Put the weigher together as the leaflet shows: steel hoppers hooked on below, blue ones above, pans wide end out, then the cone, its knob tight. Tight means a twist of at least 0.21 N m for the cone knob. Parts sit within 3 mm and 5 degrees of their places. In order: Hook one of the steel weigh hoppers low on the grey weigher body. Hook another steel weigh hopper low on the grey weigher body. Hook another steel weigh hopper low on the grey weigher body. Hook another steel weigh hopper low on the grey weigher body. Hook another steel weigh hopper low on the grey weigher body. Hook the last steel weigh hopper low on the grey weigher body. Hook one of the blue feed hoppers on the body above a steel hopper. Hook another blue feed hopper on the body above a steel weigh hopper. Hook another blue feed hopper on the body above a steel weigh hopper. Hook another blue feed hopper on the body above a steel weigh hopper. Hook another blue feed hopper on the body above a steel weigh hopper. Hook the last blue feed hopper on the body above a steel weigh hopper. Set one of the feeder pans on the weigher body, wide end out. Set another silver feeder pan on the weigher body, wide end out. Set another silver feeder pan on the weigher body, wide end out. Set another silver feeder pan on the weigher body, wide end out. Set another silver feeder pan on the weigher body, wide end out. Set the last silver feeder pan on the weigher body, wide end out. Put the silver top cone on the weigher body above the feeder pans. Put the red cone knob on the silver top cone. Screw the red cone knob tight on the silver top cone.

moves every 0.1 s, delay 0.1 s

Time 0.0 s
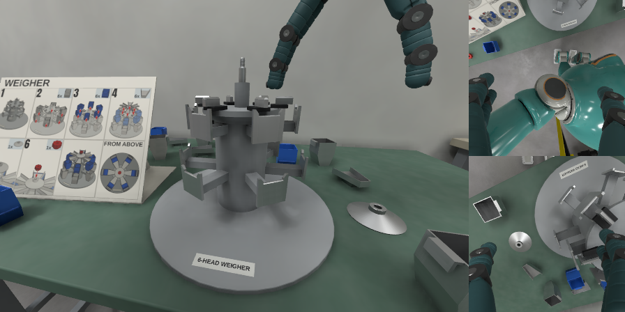C521 R528495309500600500414500551126t500425646i512574647m488574647e586448264 L451432276499600500587500450126t500575645i512426647m488426647e388411269 E530521

hold
R500496500e499502501 L499497499e499496493
R500487500501500499500e497503500 L498489498501500500500e498488493
R499477499e494497498 L498480496502500499500e496481499
R499472499501500500500e492490496 L499475497e497476502
R499471500501500500500e491488494 L499473498e498474500
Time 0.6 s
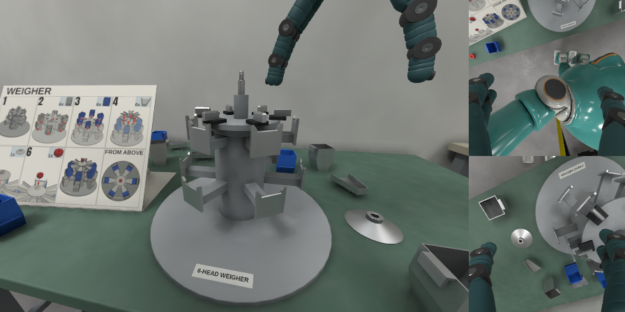C521 R527493308500600502414499551126t500425646i512574647m488574647e584454262 L450432273500600502587501450126t500575645i512426647m488426647e386412266 E530521

R500476500e490488493 L499477499500500500500e498474496
R500483500e489490492 L500482501e497475493
R500490500499500500500e489494490 L502487504499500500500e498474492
R501501501498500501500e490502492 L504495506498500501500e499481496
R501506501e495507497 L503501505
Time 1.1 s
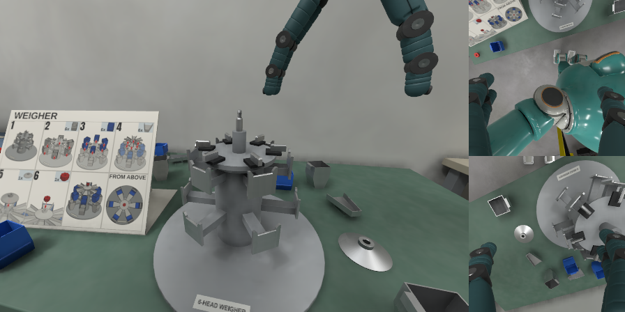C521 R527500307500600501414499551126t500425646i512574647m488574647e577465257 L450437273499600500587501450126t500575645i512426647m488426647e385413262 E530521

hold
hold
hold
L499499499
R500499500
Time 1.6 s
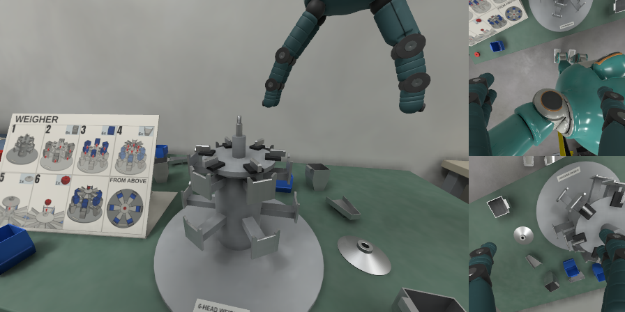C521 R527501307500600501414499551126t500425646i512574647m488574647e577467257 L450438274499600500587501450126t500575645i512426647m488426647e385413263 E530521

L499500502500499500500
L497501504500498499500
L495501507501497498500e495504499
L494502509501496498500e494504497
L493503511501495498500e494505498
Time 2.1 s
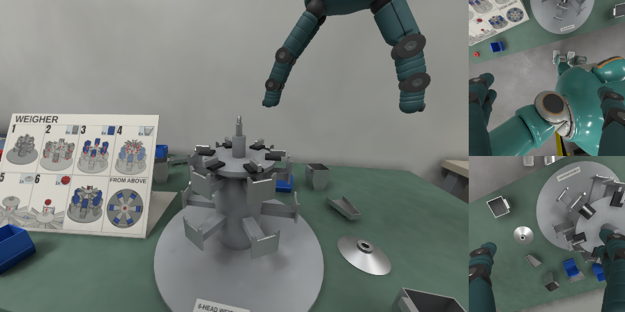C521 R527501307500600501414499551126t500425646i512574647m488574647e577466257 L448439277501600500589499454126t500575645i512426647m488426647e383415263 E530521

L491504514501495498500e492507500
L490505516501494498500e491509500
L489506518501493497500e490510500
L488507519501493497500e490511501
L486509520501493497500e489512501
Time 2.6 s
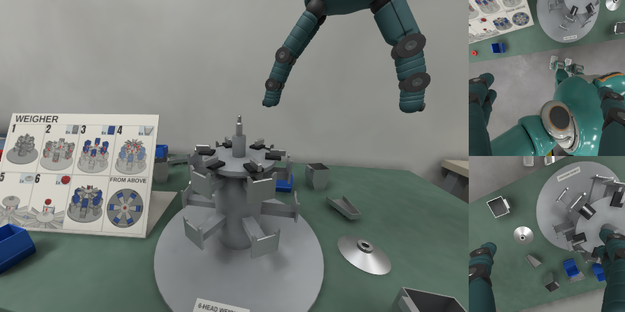C521 R527501307500600501414499551126t500425646i512574647m488574647e577466257 L443441286507600502593495465126t500575645i512426647m488426647e378420263 E530521

L486511521501493498500e489513502
L486513522500493498500e490514503
L487515522500493498500e490515505
L487516522500494498500e490515506
L488518522500494498500e491515506
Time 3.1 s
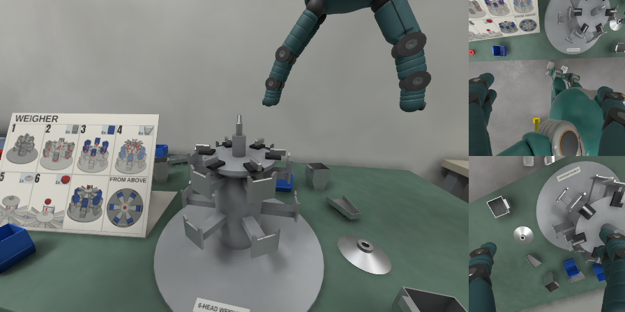C521 R527501307500600501414499551126t500425646i512574647m488574647e577466257 L436449298511599503597490477126t500575645i512426647m488426647e372428266 E530521

L489520521499495499500e493515508
L491522521499496500500e495515510
L493521520499496500500e496514511
L495522518499497501500e497514512
L496523517499498502500e498512512
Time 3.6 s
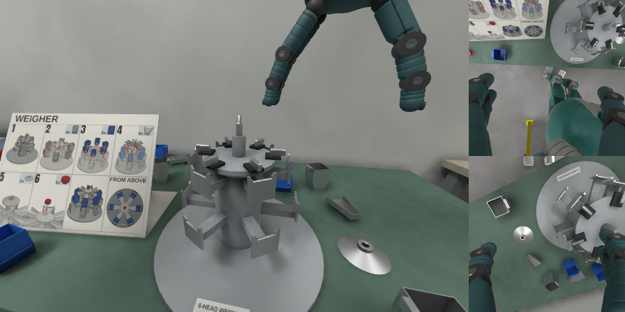C521 R527501307500600501414499551126t500425646i512574647m488574647e577466257 L431460309512599501598488485126t500575645i512426647m488426647e369436271 E530521

L498523516499499502500e499511513
L499521514499499502500e500510512
L501521513e502509512
L502520512500500503500e502508511
L502517510500501503500e502506510
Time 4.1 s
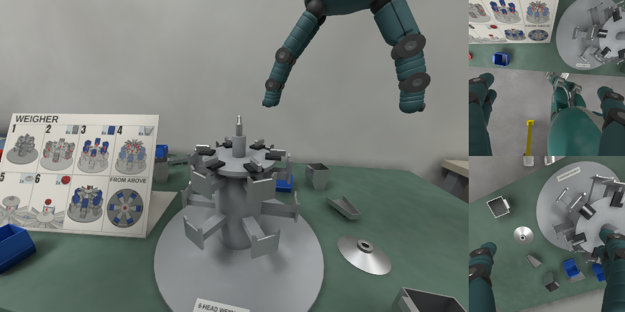C521 R527501307500600501414499551126t500425646i512574647m488574647e577466257 L431472317508600500599492487126t500575645i512426647m488426647e369441277 E530521

L502516508500501503500e502505509
R500500500 L502515507501501503500e503504509
L502514507500501503500e503504508
L502511506500501503500e503502507
L501509504e503502506
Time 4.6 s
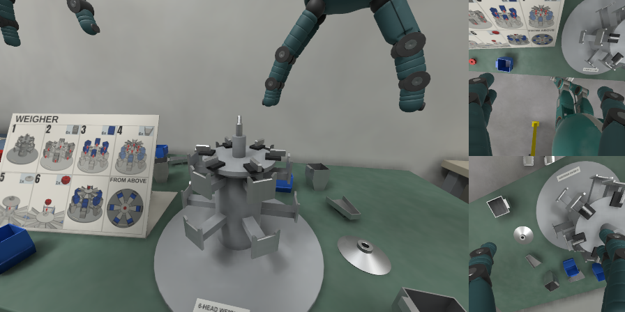C521 R527501307500600500414499551126t500425646i512574647m488574647e577467257 L432480321502600499599497485126t500575645i512426647m488426647e371443282 E530521

L501506503501501502500
L501506502
L501504502
L500502501500500501500
hold
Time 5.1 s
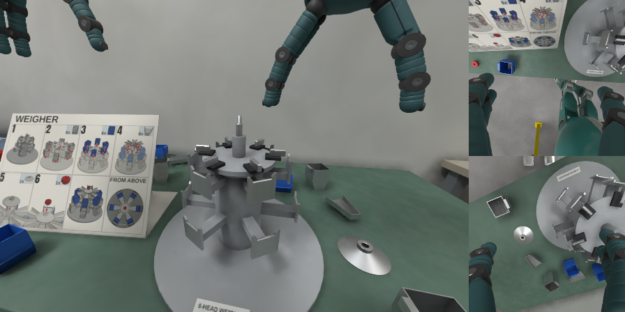C521 R527501307500600501414499551126t500425646i512574647m488574647e577466257 L433483322500600500599500484126t500575645i512426647m488426647e372444284 E530521

L500500500
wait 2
R507510494500495500500t500505500i500495500m500495500e511498494
R515520488500489500500t500512500i500488500m500488500e523496487
R520526484500479500500t500511500i500489500m500489500e527500483
R521529483499469500500t500510499i500490499m500490499e526509483
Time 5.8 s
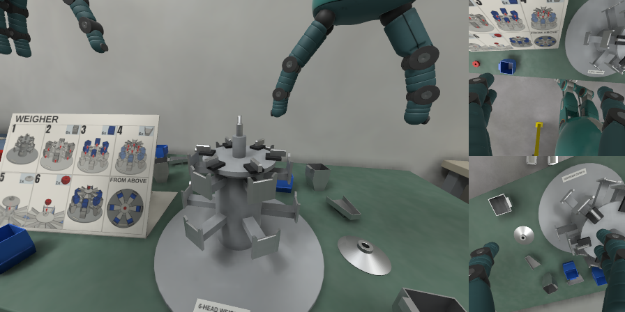C521 R531507304500600501408500540114t500433646i512565647m488565647e585466252 L433483322500600500599500484126t500575645i512426647m488426647e372444284 E530521

R521529482499463500500t500507500i500489500m500489500
R522529482499460500500t500506500i500489500m500489500
R521525483500460500500t500505500i500488500m500488500
R521526483500460500500t500506500i500496500m500496500
R520525483500460500500t500507500i500496500m500496500
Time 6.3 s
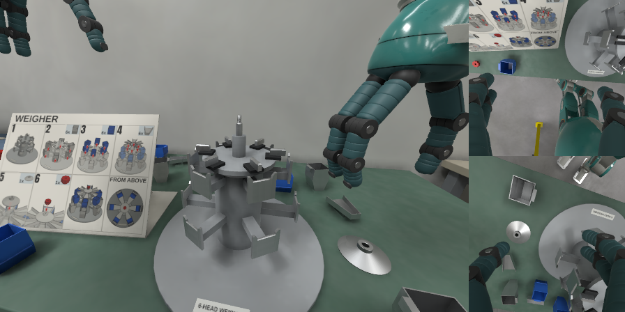C521 R543522294500600500405500470087t500444646i512549647m488549647e597475242 L433483322500600500599500484126t500575645i512426647m488426647e372444284 E530521

R520525483499459500500t500506500i500500499m500500499
R520526483499460500500t500505501i500492500m500492500
R520528483500461500500t500500499i500498500m500498500
R518528483500465500500t500502499i500496500m500496500
R516528485500470500500t500516498i500489499m500489499
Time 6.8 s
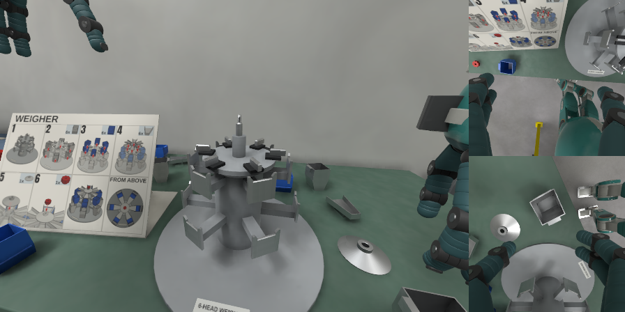C521 R554537285500600500451500413076t500451646i512544647m488544647e606482230 L433483322500600500599500484126t500575645i512426647m488426647e372444284 E530521

R512527489500479500500t500502500i500502500m500502500
R508524492500487500500e505507490
R503514496500494500500
R501505499500498500500
hold
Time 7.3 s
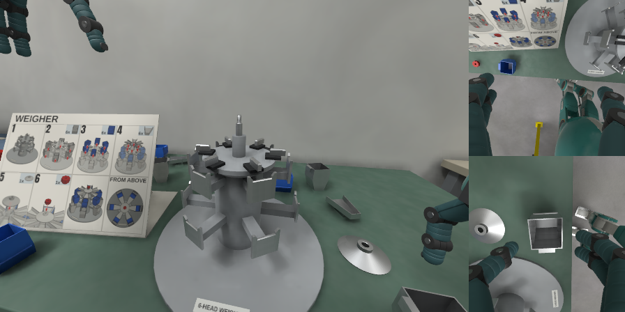C521 R559548280500600500478500402075t500453645i512545647m488545647e609485225 L433483322500600500599500484126t500575645i512426647m488426647e372444284 E530521

hold
R500510501t500504500i500496500m500496500
R500520501i500495500m500495500
R499524501t500505500i500495500m500495500
R499523501t500505500i500495500m500495500
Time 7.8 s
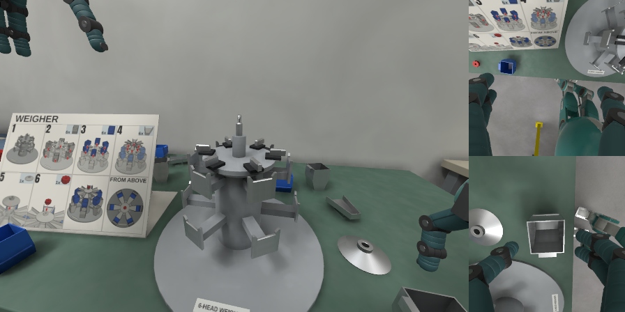C521 R559554281500600500478500402069t500456645i512542647m488542647e608489225 L433483322500600500599500484126t500575645i512426647m488426647e372444284 E530521

R500522501t500505500i500495500m500495500
R500519500t500505500i500495500m500495500
R500511499t500505500i500495500m500495500
R500504500t500505500i500495500m500495500
Rt500505500i500495500m500495500
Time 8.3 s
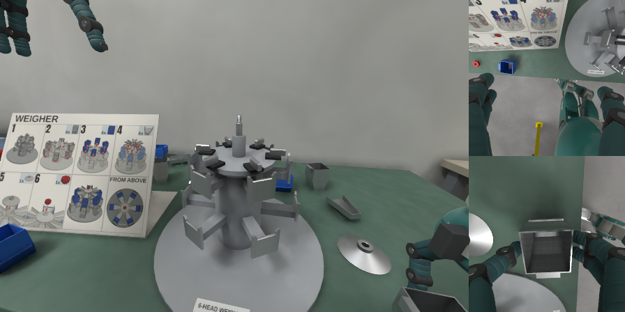C521 R559563281500600500478500402055t500463645i512536647m488536647e606493225 L433483322500600500599500484126t500575645i512426647m488426647e372444284 E530521

Rt500501500i500499500m500499500
Rt500506499i500495499m500495499
Rt500513497i500490498m500490498
Rt500518495i500486497m500486497
hold
R500497500t500518496i500485498m500485498
R499486500500501500500i500485497m500485497
R498473501500503500500
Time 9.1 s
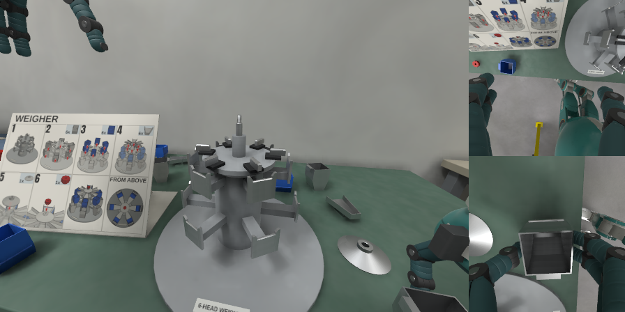C521 R558561281500600500477500403050t500466645i512534646m488534647e607492225 L433483322500600500599500484126t500575645i512426647m488426647e372444284 E530521

R494463501500508500500
R488459501500515500500
R478458502500521500500
R468460503499526500500
R458463504499531500500
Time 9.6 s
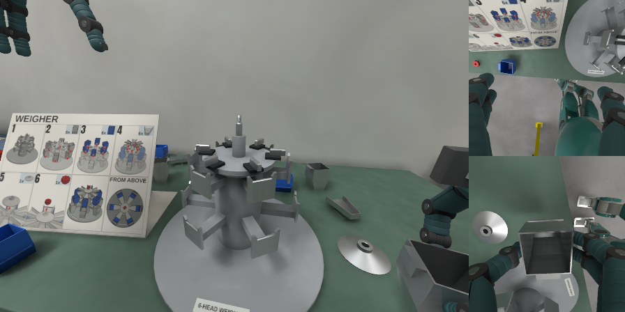C521 R549540282500600500448500414050t500466645i512534646m488534646e604484232 L433483322500600500599500484126t500575645i512426647m488426647e372444284 E530521

R451465505500535500500
R446470505500538500500e467487536
R444475505500540500500e462488536
R442480505500541500500e458489534
R441485504500541500500e457480531
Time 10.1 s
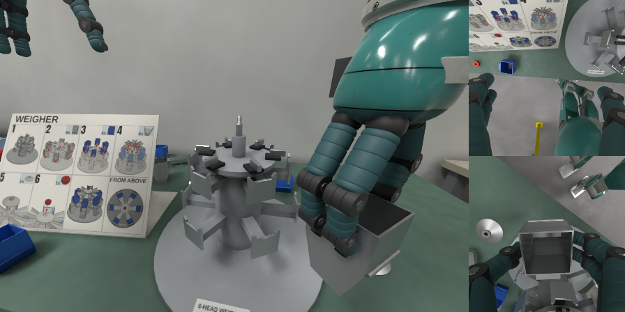C521 R519525284500600500405500470050t500466645i512534646m488533646e585478251 L433483322500600500599500484126t500575645i512426647m488426647e372444284 E530521

R440489503500540500500e454479528
R442495501500538501500e453489523
R445504500500535501500
R449511500500532500500
R454516504501527500500
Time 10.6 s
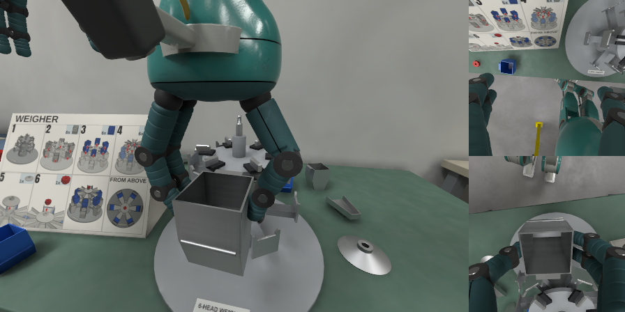C521 R488524285500600499407501538050t500466645i512534646m488533646e559473264 L433483322500600500599500484126t500575645i512426647m488426647e372444284 E530521

R461519509501523501500
R473522516501520501500
R484522523500515501500
R493522524500509500500
R497522520
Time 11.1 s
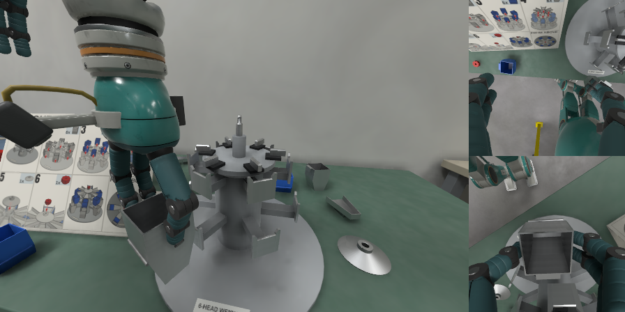C521 R475536295500600499425500566050t500466645i512534646m488533646e543479265 L433483322500600500599500484126t500575645i512426647m488426647e372444284 E530521

R499522514
R500520507501500501500
R501512503
R500503501
hold
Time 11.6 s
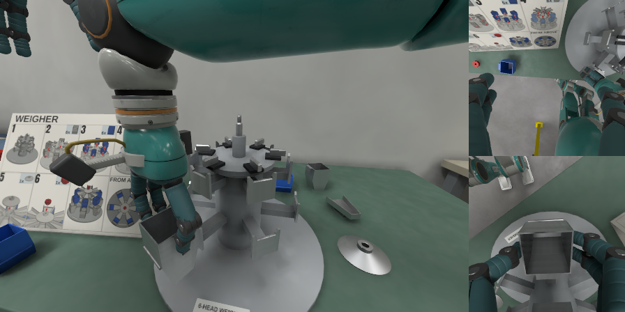C521 R475545299499600500425500566050t500466645i512534646m488533646e541483265 L433483322500600500599500484126t500575645i512426647m488426647e372444284 E530521

hold
R502503503501499500500
R504506506
R503507505
R501507502
R500508500
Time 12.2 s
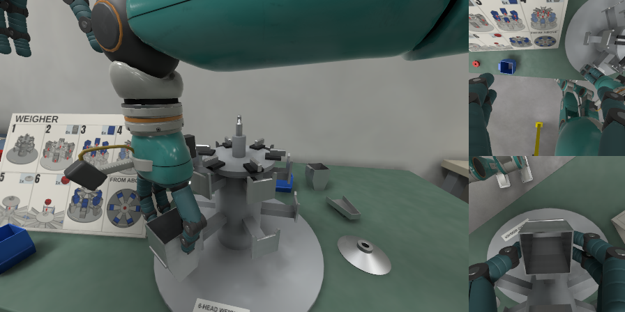C521 R476547301499600501424499565050t500466645i512534646m488533646e541485264 L433483322500600500599500484126t500575645i512426647m488426647e372444284 E530521

R500508500
R500508500
R500508500
R500507500
R500505500
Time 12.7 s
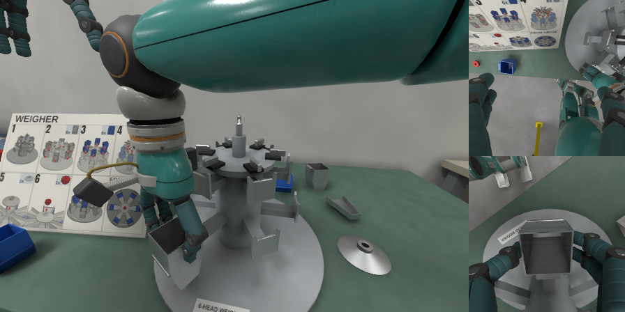C521 R476552301499600501424499565050t500466645i512534646m488533646e541487264 L433483322500600500599500484126t500575645i512426647m488426647e372444284 E530521

hold
R500500500
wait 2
Rt500509498i500493499m500493499
Rt500499500i500499500m500499500
Rt500498500i500502500m500501500
Rt500498500i500503500m500503500
Rt500497500i500504500m500504500
Rt500493500i500507500m500508500
Rt500490500i500509500m500510500
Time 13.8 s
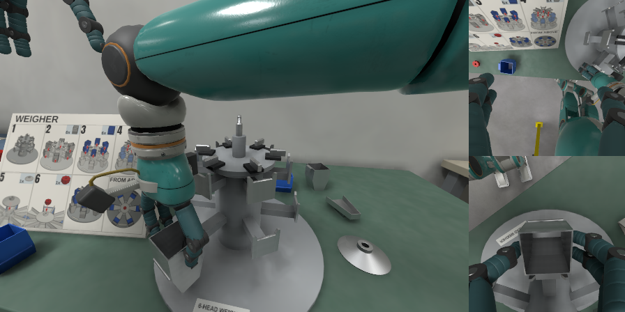C521 R476553301499600501424499565058t500462645i512537647m488537646e541487264 L433483322500600500599500484126t500575645i512426647m488426647e372444284 E530521

R500497500
R500486500i500505500
R500473500e503482503
R503465498
R508461494
